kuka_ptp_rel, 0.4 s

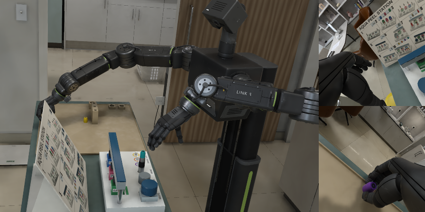R joints 83 44 -107 59 71 -37 42, 677 -373 42, 0 0 -100, 98 -20 0, 13, tips 13 27 104, 20 53 105, 5 52 105, -8 34 50, -18 33 45. L joints -2 105 15 123 86 -62 42, 453 343 290, 0 0 -100, -100 0 0, 81, tips 13 10 103, 18 -89 104, 3 -90 105, -11 -90 102, -24 -88 86. Torso joints 783. Base. Camera 941 1240 836, -42 -82 -39, -91 41 11

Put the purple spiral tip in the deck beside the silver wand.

R: PTP_REL {A1 0.85, A2 1.70, A3 -0.50, A4 4.16, A5 -2.83, A6 -0.88, A7 3.57}
R: GRIP(0.0)
L: PTP_REL {A1 0.16, A2 -0.11, A3 -0.06, A4 0.08, A5 -0.04, A6 -0.11, A7 0.01}
